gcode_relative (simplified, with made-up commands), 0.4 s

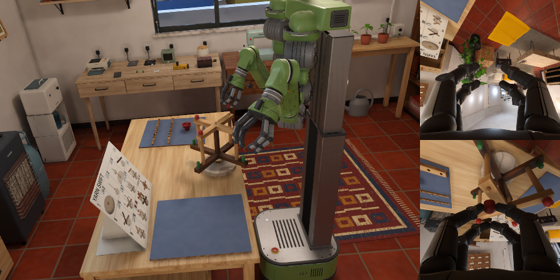R 364 -15 310, 49 21 -85, -36 93 2, 17, tips 18 -16 146, 18 16 146, -18 7 143, -18 -7 143. L 353 662 473, 54 47 -69, -66 75 0, 37, tips 18 26 146, 18 -26 147, -18 -26 146, -18 26 146. Base. Camera 467 1594 1032, 0 -87 -50, -100 5 -7

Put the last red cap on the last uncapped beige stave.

T1 G91 G1 X-0.5 Y0.1 Z-13.1 A0.0 B0.0 C0.0 S2.1
T2 G91 G1 X0.4 Y0.0 Z-0.1
